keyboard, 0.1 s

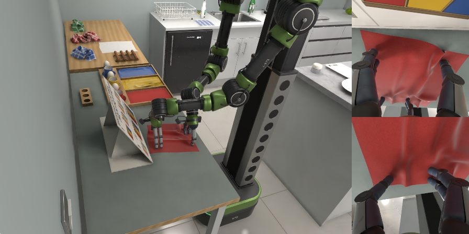R 143 868 994, 1 100 1, -25 -1 97, 72, tips 0 -45 146, 12 44 147, -12 44 147. L -37 867 983, 2 100 -3, -28 4 96, 126, tips 0 74 146, 12 -75 147, -12 -74 146. Base. Camera 1685, 5 60 80, 100 -8 0

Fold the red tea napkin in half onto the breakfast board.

R> d1 r1 s2 z15 L> w1
